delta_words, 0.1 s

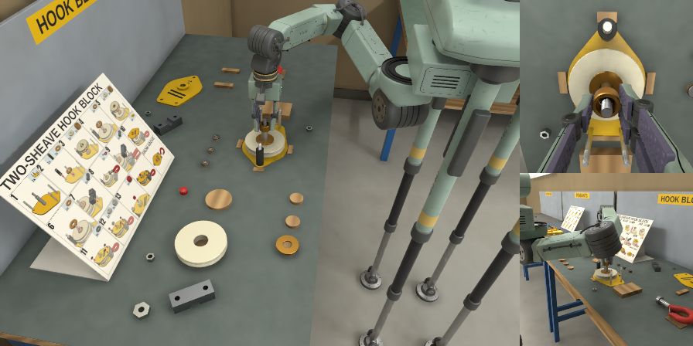R 12 672 927, 0 100 0, -98 0 18, 30. Base. Camera 1603, 0 68 73, 100 0 0

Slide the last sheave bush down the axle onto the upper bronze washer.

R down 4 tipaway 0 close 14 B500500500
